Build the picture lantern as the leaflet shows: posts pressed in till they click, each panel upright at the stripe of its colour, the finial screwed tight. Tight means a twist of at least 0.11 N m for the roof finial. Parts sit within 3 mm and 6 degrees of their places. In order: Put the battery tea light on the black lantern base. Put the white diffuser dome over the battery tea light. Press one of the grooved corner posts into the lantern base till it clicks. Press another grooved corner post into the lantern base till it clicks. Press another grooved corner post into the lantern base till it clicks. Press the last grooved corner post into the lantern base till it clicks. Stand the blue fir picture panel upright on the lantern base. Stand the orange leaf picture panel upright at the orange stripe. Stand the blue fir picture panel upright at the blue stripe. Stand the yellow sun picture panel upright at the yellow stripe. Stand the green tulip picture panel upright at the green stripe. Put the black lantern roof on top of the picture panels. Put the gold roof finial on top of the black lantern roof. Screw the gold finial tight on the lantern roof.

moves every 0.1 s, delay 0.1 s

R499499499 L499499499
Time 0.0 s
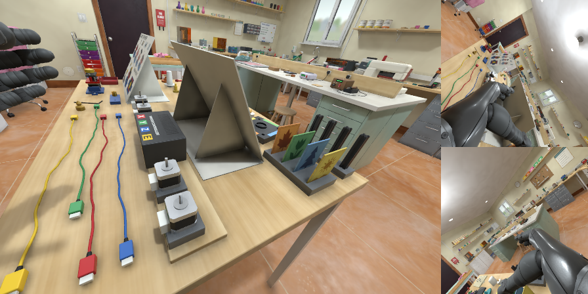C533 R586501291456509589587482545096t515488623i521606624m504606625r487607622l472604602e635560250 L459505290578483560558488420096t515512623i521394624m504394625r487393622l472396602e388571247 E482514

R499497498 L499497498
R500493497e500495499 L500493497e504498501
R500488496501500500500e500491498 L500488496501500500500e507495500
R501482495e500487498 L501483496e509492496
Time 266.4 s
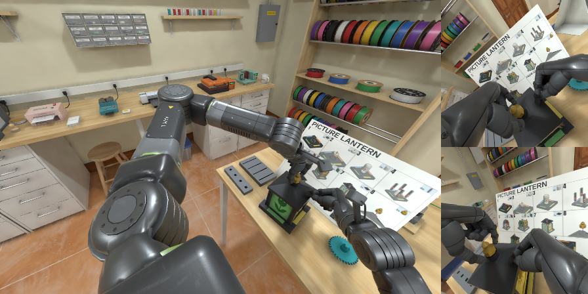C538 R573614332449556565578498563000t509555619i518541622m506545570r490540565l479539559e585613210 L564605342500600500425500434021t515478624i515428625m507457574r490460566l479461559e476548360 E557538

Rt506487506i498512505 L500499500500441501500
R497504501t506485507m500498501l500501499 L500500499501441501500e559495489
Rm500497503r499500501l500500501 L500500498501449502500e551485486
R495506500m500498504r499500502l500500502 L500499499500459501500t500499500i500502500e539477485
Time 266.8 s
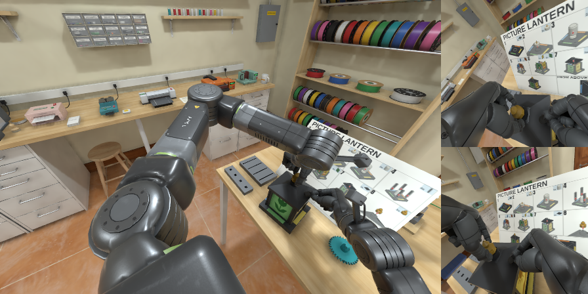C538 R573615332449556565578499563000t508555619i518542623m506545569r491540562l479540556e585613210 L564605342501600500493500400021t515478624i515428625m507457574r490460566l479461559e497545356 E557538

R494506500499499501500m500499504r500500503l500500503 L498499499500473501500t500493500i500507500e525479488
R494505500m500499504l500500502 L498499499500486501500t499491500i500509500
L498499500500494501500t500495499i500505499m500500499r500500499e506491496
Rr500500501 L499499500500497500500t501492498i501508498m500500497r500500497l500499498
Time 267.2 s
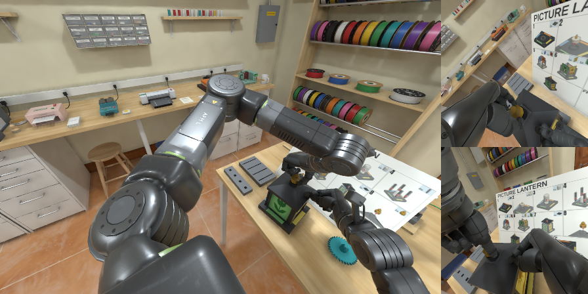C538 R573615332448556565578499563000t509555619i518542623m506544571r490540565l479539559e585613210 L564606342500600500526500403012t515473625i515434626m507457574r490460566l479461559e503540353 E557538

L499499500500507500500t501489497i501510497l501500497e496492500
L499499500500521500500m500500497r500500497l501500497
L499499500500538500500i501510497m500500497r500500497l501499498
L499499500500551500500t501489497m500500497r500500497l500500498
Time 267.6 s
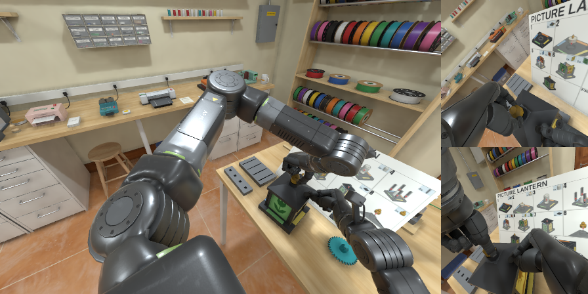C538 R573615332448556565578499563000t509554619i518542623m506544571r490540566l479539559e584614210 L564606342500600500510500400011t516472624i515435625m507457571r490460562l479461556e498538354 E557538

L499499500500558500500m500500497r500500497l500500498
L498499500500560500500m500500497r500500497l500500498
L499499500500559500500
L499499500499556499500t499489498m500500497r500499498l500499498e448510503
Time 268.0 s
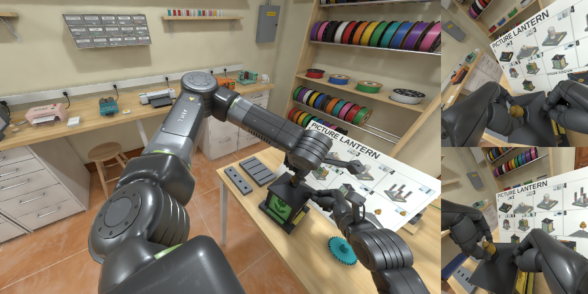C538 R573615332448556565578499563000t509554619i518542623m506544571r490540566l479539559e585613210 L564606342499600500438500422010t517471624i515435625m507456567r490460559l479460553e478542359 E557538

L499499500499552499500
L499499500499547499500
L499499500499544500500m500499498r499499499l500499499
L499499500499541500500
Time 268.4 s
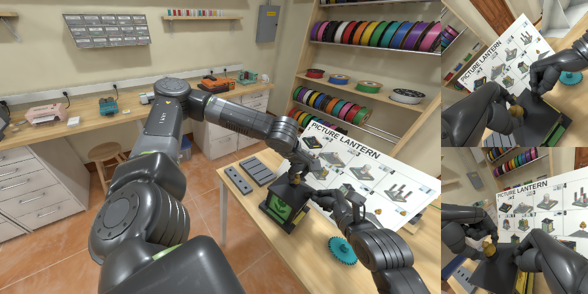C538 R573615332448556565578499563000t509554619i518542623m506544571r490540566l479539559e585613210 L564606342499600501402499478010t516471624i515435625m507456564r490459557l479460552e465545359 E557538

L500499500499541499500
L500499500499540499500t498491497i502511497r500499499
L500499500499542499500e511518503
L500499500500545500500e520526504
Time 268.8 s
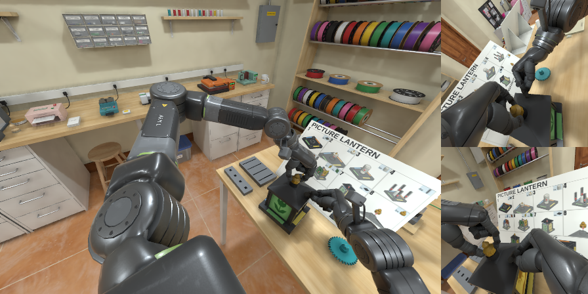C538 R573615332448556565578499563000t509554619i518542623m506544571r490540566l479539559e585613210 L564606342500600501405500533010t516471624i515434625m507455563r490458556l478459551e466548360 E557538

L499499500499549500500
L499499500499554501500
L500499499499556501500
L500499499499549501500
